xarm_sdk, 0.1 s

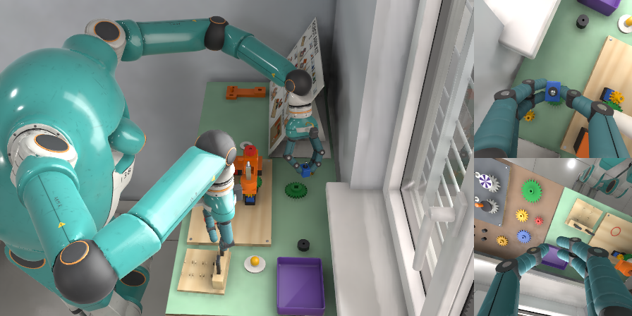R 398 -271 262, 0 0 -100, -40 92 0, 11, tips 0 -15 145, 12 13 146, -12 14 147. L 588 135 105, 11 -36 -93, -93 -36 3, 16, tips 0 17 144, 12 -16 145, -12 -16 145. Base. Camera 494 -1020 1114, -6 76 -65, 100 6 -3
right.set_servo_cartesian([397.7, -270.9, 262.3, 179.8, 0.1, -156.3])
right.set_gripper_position(76)
right.move_thumb(0.0, -14.8, 145.2)
right.move_index(11.5, 13.4, 146.2)
right.move_middle(-11.5, 13.8, 146.6)
left.set_servo_cartesian([588.4, 134.6, 105.1, 178.2, -21.9, -68.1])
left.set_gripper_position(106)
left.move_thumb(0.0, 16.5, 143.7)
left.move_index(11.5, -16.2, 145.5)
left.move_middle(-11.5, -16.4, 145.3)
base.move(0.0, 0.0, 0.0)

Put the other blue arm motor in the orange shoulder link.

right.set_servo_cartesian([397.7, -271.0, 262.3, 179.8, 0.1, -156.3])
right.set_gripper_position(78)
right.move_thumb(0.0, -15.0, 145.1)
right.move_index(11.5, 13.6, 146.3)
right.move_middle(-11.5, 13.5, 146.5)
left.set_servo_cartesian([544.8, 114.7, 133.2, 176.2, -20.4, -74.2])
left.set_gripper_position(9)
left.move_thumb(0.0, -8.6, 130.6)
left.move_index(11.5, 4.4, 136.4)
left.move_middle(-11.5, 4.6, 136.3)
